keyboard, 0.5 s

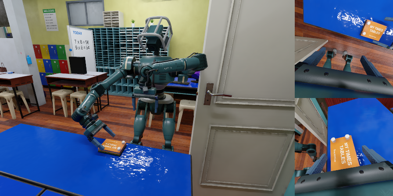R -207 488 671, 74 64 -20, -25 0 -97, 110. L -8 325 735, 0 100 0, -98 0 20, 110. Base. Camera 540, 0 33 94, 100 -1 0

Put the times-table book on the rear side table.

R> d5 f10 w1
